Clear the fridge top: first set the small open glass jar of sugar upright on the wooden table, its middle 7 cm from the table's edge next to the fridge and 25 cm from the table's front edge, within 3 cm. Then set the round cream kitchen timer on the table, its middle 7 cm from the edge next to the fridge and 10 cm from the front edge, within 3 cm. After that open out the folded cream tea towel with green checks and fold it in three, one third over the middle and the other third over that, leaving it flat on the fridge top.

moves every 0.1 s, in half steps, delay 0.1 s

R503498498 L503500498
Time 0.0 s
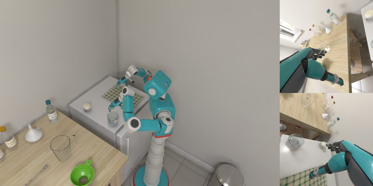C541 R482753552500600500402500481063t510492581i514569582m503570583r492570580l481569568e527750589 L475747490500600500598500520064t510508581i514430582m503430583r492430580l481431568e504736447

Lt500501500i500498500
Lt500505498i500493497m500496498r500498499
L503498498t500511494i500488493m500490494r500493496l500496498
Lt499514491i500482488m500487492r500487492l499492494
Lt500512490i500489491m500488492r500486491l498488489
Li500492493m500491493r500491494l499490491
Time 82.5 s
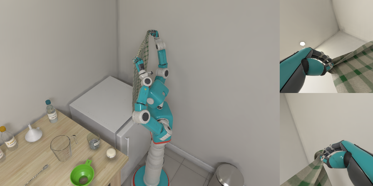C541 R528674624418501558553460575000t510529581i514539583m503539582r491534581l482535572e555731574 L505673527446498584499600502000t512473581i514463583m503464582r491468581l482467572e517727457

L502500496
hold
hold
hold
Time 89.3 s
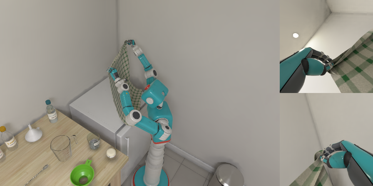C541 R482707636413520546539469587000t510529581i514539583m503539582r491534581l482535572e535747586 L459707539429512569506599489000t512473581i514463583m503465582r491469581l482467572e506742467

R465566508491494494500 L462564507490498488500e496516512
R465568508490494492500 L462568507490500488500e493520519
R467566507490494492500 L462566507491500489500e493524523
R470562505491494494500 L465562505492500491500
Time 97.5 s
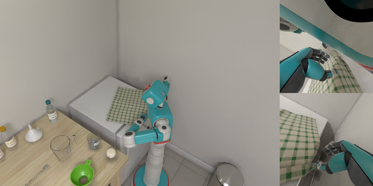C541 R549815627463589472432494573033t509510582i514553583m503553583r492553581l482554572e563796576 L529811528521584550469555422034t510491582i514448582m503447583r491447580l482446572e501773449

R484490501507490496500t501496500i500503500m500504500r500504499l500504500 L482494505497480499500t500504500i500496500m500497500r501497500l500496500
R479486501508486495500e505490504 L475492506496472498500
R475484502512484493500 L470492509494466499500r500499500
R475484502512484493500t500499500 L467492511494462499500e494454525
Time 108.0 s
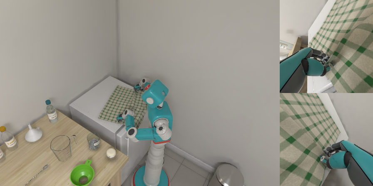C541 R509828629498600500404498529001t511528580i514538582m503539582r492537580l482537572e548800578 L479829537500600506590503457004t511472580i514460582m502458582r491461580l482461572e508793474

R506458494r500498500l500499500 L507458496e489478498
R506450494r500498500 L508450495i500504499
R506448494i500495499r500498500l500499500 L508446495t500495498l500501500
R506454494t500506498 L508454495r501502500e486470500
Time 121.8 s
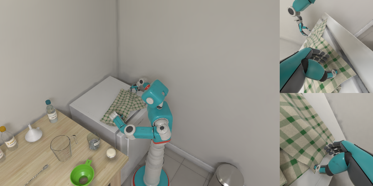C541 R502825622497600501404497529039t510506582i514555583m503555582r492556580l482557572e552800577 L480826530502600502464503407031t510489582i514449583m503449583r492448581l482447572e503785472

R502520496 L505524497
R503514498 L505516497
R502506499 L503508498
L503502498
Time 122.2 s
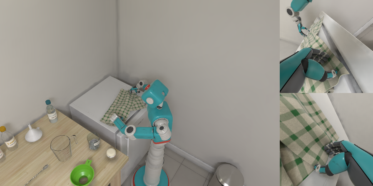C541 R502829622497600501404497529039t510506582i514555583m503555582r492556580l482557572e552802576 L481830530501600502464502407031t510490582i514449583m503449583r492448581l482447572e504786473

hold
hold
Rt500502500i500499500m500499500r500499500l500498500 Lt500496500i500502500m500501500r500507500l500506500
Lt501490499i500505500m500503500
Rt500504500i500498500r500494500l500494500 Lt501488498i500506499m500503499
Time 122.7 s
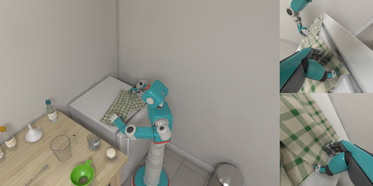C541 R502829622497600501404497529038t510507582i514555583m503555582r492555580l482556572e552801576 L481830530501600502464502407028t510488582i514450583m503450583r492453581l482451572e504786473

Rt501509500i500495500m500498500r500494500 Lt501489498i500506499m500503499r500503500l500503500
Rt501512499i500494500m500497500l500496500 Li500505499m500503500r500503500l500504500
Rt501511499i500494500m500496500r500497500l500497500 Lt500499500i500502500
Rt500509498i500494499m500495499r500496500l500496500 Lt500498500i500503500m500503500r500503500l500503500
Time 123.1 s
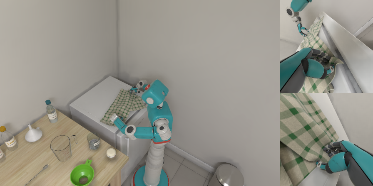C541 R502829622497600501404497529023t511518581i514549583m503552582r492549580l482550572e552802576 L481830530501600502463502407014t511478580i514455582m503453582r492456581l482456572e504786473

Rt500507499i500494499m500495500r500495500l500495500 Lt500497500i500503500m500503500
Rt500505499m500496500r500495500l500495500 Lt500496500i500504500m500503500r500502500l500502500
R502500499t500504499i500496500m500496500r500496500l500496500 Lt500496499i500504499r500502500l500502500
Rt500503499r500497500l500497500 Lt500496499i500504499m500503500r500503500l500503500
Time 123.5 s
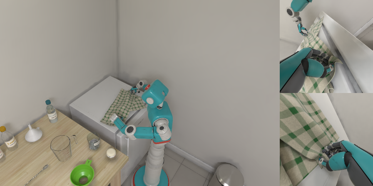C541 R502829622497600501404497529011t511524580i514543582m503547582r492543581l482545572e552802576 L481830530501600502464502407008t511475580i514458582m503456582r492459581l482458572e504787473

R503498498i500497500m500497500r500497500l500497500 Li500504499
Rt500503500m500497500r500497500 Lm500502500
Rt500503500i500498500m500497500l500498500 L505498497m500502500r500502500l500501500
R501496497i500498500m500497500r500498500l500498500 L503496498t500498500i500502500m500502500l500501500
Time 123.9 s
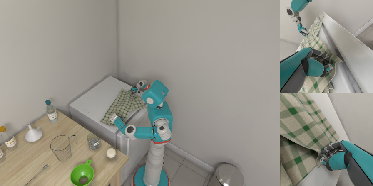C541 R502829622497600501404497529005t511527580i514540582m503544582r492540581l482542572e552802576 L481830530501600502464502407003t511473579i514461581m503458582r492462581l482460572e504787473

Rt500503499i500497499m500497499r500498500l500497500 Lm500502500
Rt500503499m500497499r500497500 Li500502500m500502500r500501499l500502500
R503498498l500498500 Lt500497499i500503500m500502500r500502499
L503496498m500502500l500502500
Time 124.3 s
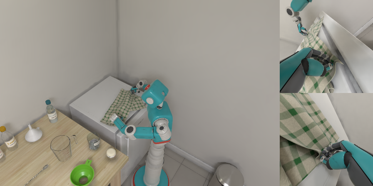C541 R502829622497600501404497529002t511528580i514538581m503542582r492537581l482539572e552801576 L481830530501600502464502407002t511472580i514462582m503460582r492463580l482462572e504786473

R501492497 L503492498t500496499i500503499
R498484497 L504484500i500503499m500502500r500502500l500502500
R498474497t500503499i499498500m500498500 L504474502t500495499i500504499
R498466494 L503464505m500502499
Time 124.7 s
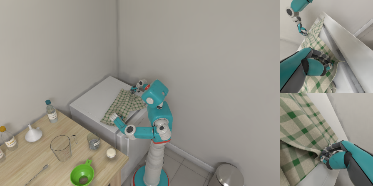C541 R502826622497600501404497529001t511528580i514539582m503541582r492537581l482538572e552801577 L480827530501600502464502407001t511472580i514462582m503462582r491465580l482464572e504785473

R498462494i500497499 L502458503t500495498m500502499r500501500l500501500
R497460495t500504499m500498500r500499500l500499500 L504460502t500494498i500505498m500503499r500502500l500501500e492474503
R497468495i500497499 L503470501
R498480497 L503480498
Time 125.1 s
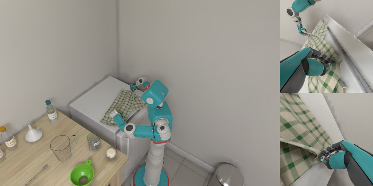C541 R501819621497600501404497529000t511529580i514538582m503540582r492536581l482537572e552799579 L480820531501600502464502407000t511472581i514462582m503463582r491467580l482465572e502781473

R501490497i500496499r500499500l500499500 Ll500501500
hold
Rm500498499 L503498498m500501500
Rl500499500
R502498499t500504498
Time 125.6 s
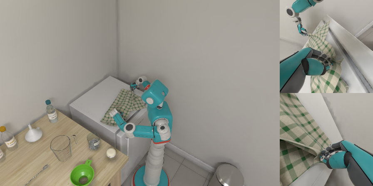C541 R500818621497600501404497529000t511529580i514538582m503539582r492535581l482536572e552798579 L480818531501600502464502407000t511472581i515462582m503465582r491467580l482466572e502780472

Li499506499
Lt500494498
L507498496i499506498r500501500l500501500
Li499506498m500501500
Lt500493497i499507497
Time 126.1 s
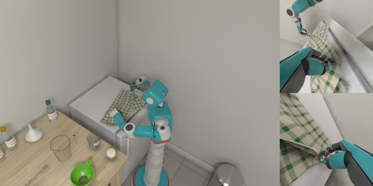C541 R500817621497600501404497529000t511528580i514538582m503539582r492535581l482536572e552798579 L481818531501600502464502407000t511471581i514462583m503465582r491468580l482467572e502780472

hold
hold
R502494499499504503500 L502494499504500502500
R498488501499508506500 L501488497505500504500
R495478503499516513500 L499478498505500508500
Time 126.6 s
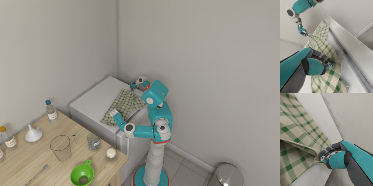C541 R500817621496600501405496532000t511528580i514538582m503539582r492535581l482536572e552798579 L480817531500600504464503407000t510471581i513462583m503466582r491468580l482467572e502780471

R493470504497524518500 L498472501506500510500
R492466505497528521500 L496466500509498511500e494476490
R492466505496528524500 L493464500510498512500e494474487
R492466505496528524500 L493464500510500512500
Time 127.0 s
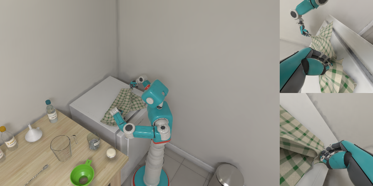C541 R497810623481598500415483549000t511528580i514538582m503539582r492535581l482536572e551800578 L478811532492599509464506407000t510471581i513462583m503466582r491468580l482467572e501776468

R492468505496530524500 L492466503510500512500
R489468505498530523500 L492466503510498512500e497482495
R489466505498528523500 L494466502510498512500e496476493
R489466505496528524500 L494468502510498512500e497478492
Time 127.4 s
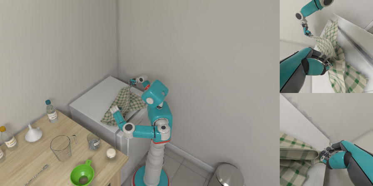C541 R494803624465594504431472566000t511528580i514538582m503539582r492535581l482536572e549802576 L476804533483597517464510407000t510471581i513462583m503466582r491468580l482467572e500772466

R489466505496530524500 L494468502510498512500
R489466502496530524500 L494468502510500512500
R489466502498530523500 L494468502510500512500
R489468502498528523500 L494466502510498512500e500480496
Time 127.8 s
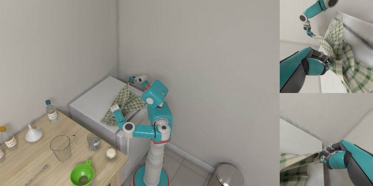C541 R491796625452587511453463580000t511528580i514538582m503539582r492535581l482536572e546804575 L473797534475594524463513408000t510471581i513462583m503466582r491468580l482467572e499769464

R488468503496528524500 L494466502512498511500e500480496
R489468505496530524500 L492468503510498512500e501486497
R489466505498530523500 L492468503510498512500e500490500
R489466505498528523500 L494466502510500512500e500484500
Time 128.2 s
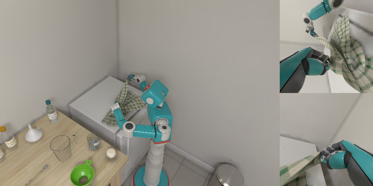C541 R488790627441578521477460589000t511528580i514538582m503539582r492535581l482536572e540806575 L471790535466589530464517408000t510471581i513462583m503466582r491468580l482467572e499765462

R489468505496528524500 L494466502510500512500e502480496
R490470504495530522500 L494466502510498512500
R488468503497530521500 L494464502510498512500
R488464503498530523500 L494464502510498512500
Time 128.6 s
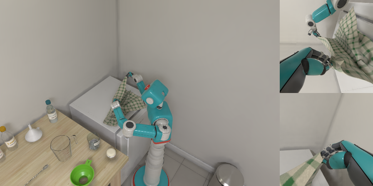C541 R484783628435569532503460592000t511528580i514538582m503539582r492535581l482536572e533805574 L469783536459583536463521410000t510471581i513462583m503466582r491468580l482467572e500761461

R490464504498528523500 L494466502510498512500e500486504
R490460504498524523500 L494462502511498514500e503478501
R489452505498520523500 L495456503512496519500
R488442503501514521500 L495444503513494525500
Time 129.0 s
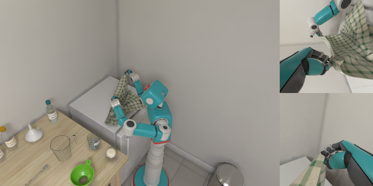C541 R481774630431558543526465590000t511528580i514538582m503539582r492535581l482536572e526802575 L466775537449575542462524411000t510471581i513462583m503466582r491468580l482467572e500757460

R485434502504508521500 L493434500514492529500
R485430502506504520500 L490428499515492531500
R488428503506502520500e485456521 L488426500515490531500
R488426503505502518500 L488428503514490534500
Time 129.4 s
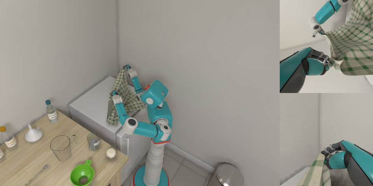C541 R478760631425546548535466587000t511528580i514538582m503539582r492535581l482536572e521795579 L463760538432558545462525411000t510471581i513462583m503466582r491468580l482467572e502751459

R487424501506500517500 L489428502514490534500
R484422501507500519500 L489428502516490533500
R482422502506500520500 L488426500516490533500e515468512
R485426502506502520500 L491430501514490534500e514470515
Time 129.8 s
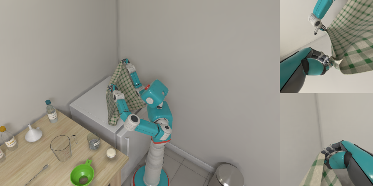C541 R473744632420534550540468586000t511528580i514538582m503539582r492535581l482536572e518783583 L459744539418535545462526411000t510471581i513462583m503466582r491468580l482467572e505743460

R489432502506502517500 L493434500512492530500e511478517
R493448500506500513500 L497450499509494522500e505490516
R496466498503500508500 L500468500507496515500e501498513
R501484497500500504500 L503484498505498508500e498502508
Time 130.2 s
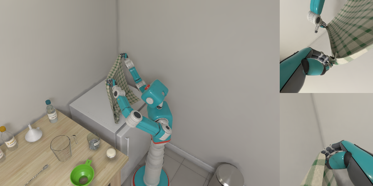C541 R471733633418524552544469584000t511528580i514538582m503539582r492535581l482536572e519774586 L457733539411517543462526411000t510471581i513462583m503466582r491468580l482467572e507740463

hold
hold
hold
hold
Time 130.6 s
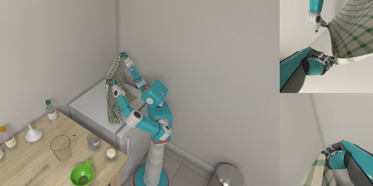C541 R471732633418524551544469584000t511528580i514538582m503539582r492535581l482536572e519773586 L456732539411515543462526411000t510471581i513462583m503466582r491468580l482467572e507740463

hold
R505498497
hold
hold
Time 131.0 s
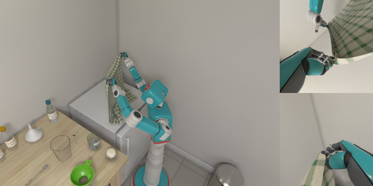C541 R471732633418524551544469584000t511528580i514538582m503539582r492535581l482536572e519773586 L456732539411515543462526411000t510471581i513462583m503466582r491468580l482467572e507740463

hold
hold
hold
hold
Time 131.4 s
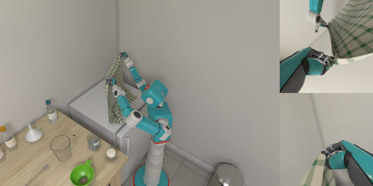C541 R471732633418524551544469584000t511528580i514538582m503539582r492535581l482536572e519773586 L456732539411515543462526411000t510471581i513462583m503466582r491468580l482467572e507740463

hold
hold
hold
hold
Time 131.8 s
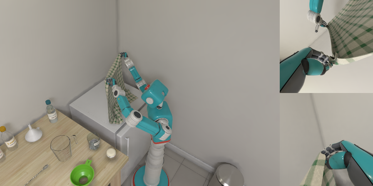C541 R471732633418524551544469584000t511528580i514538582m503539582r492535581l482536572e519773586 L456732539411515543462526411000t510471581i513462583m503466582r491468580l482467572e507740463

R514488496 L512490497501500502500
R525474494497500499500 L521478496505500504500
R539454490496500498500 L535458492507500507500
R553436486494500499500 L544442487511500510500e509486487
